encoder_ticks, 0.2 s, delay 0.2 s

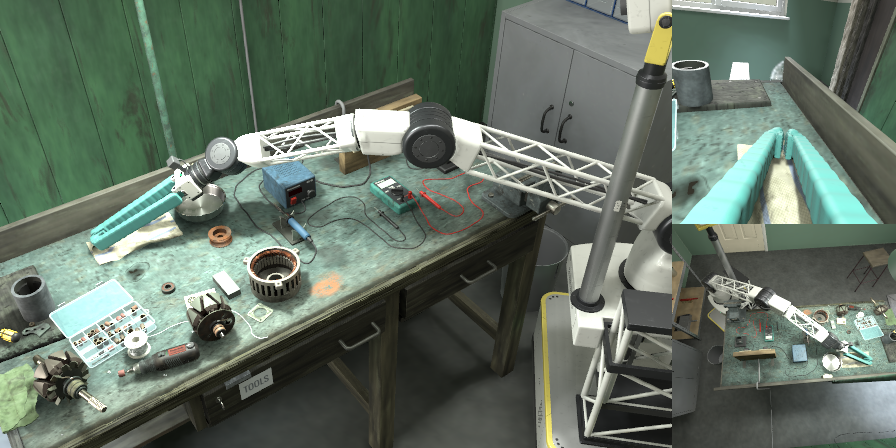R joints -97 66 37 44 22 130, -236 1500 32, -36 80 -47, 91 41 0, 1. Torso joints 231. Camera -1452 581 1199, 75 17 -64, 20 -98 -3
942,2795,2472,2548,2296,3529,1,231

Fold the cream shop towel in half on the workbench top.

941,2779,2496,2567,2286,3509,0,231
